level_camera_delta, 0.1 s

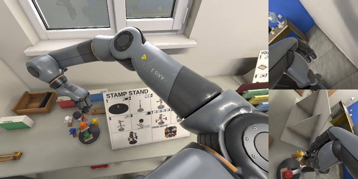R -234 428 303, -3 98 -18, 98 -1 -18, 13, tips 16 31 124, 25 61 126, 6 60 124, -14 43 56. L -549 359 -16, 0 100 0, -8 0 100, 42, tips 16 -18 123, 26 -76 124, 6 -76 124, -13 -40 67. Base. Camera 621, 0 72 70, 100 0 0

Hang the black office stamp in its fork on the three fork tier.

R500500500500500500503t500498500i500502500m500502500r500500500 L500500500500500500499t500500500i500499500m500500500r500500500 B500500500
